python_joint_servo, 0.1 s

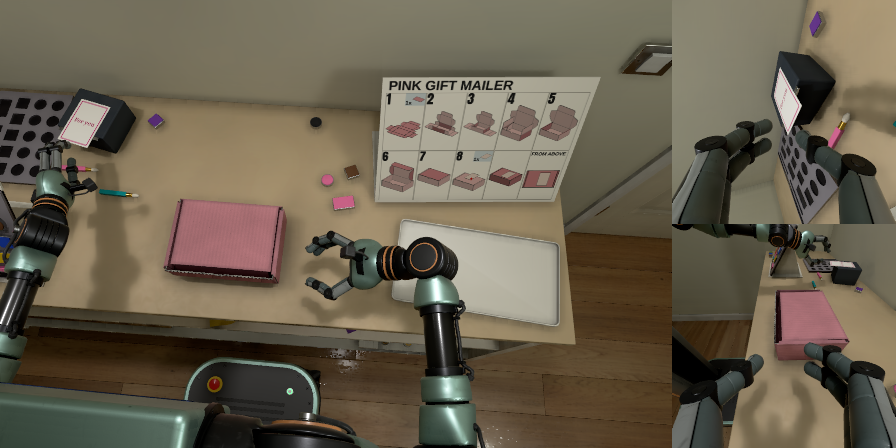R joints -11 35 102 91 -81 0, 376 -201 151, 4 84 -54, 100 -1 6, 44, tips 0 -31 145, 12 30 146, -12 30 147. L joints -7 11 93 -34 -24 48, 581 363 114, 89 27 -36, -34 -11 -93, 25, tips 0 21 145, 12 -21 147, -12 -21 146. Torso joints 799. Base. Camera 152 -262 1004, 34 3 -94, 9 -100 0
right.servo_j([-0.186, 0.606, 1.786, 1.594, -1.422, 0.008])
right.gripper.move(0.044)
right.move_thumb(0.000, -0.031, 0.145)
right.move_index(0.012, 0.030, 0.146)
right.move_middle(-0.012, 0.030, 0.147)
left.servo_j([-0.130, 0.187, 1.625, -0.588, -0.417, 0.846])
left.gripper.move(0.025)
left.move_thumb(0.000, 0.021, 0.145)
left.move_index(0.012, -0.021, 0.147)
left.move_middle(-0.012, -0.021, 0.146)
torso.move(0.799)
base.move(0.000, 0.000, 0.000)

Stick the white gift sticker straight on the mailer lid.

right.servo_j([-0.187, 0.608, 1.788, 1.595, -1.421, 0.008])
right.move_thumb(0.000, -0.030, 0.145)
left.servo_j([-0.103, 0.178, 1.512, -0.880, -0.308, 1.122])
left.gripper.move(0.016)
left.move_thumb(0.000, 0.013, 0.142)
left.move_index(0.012, -0.015, 0.145)
left.move_middle(-0.012, -0.015, 0.144)
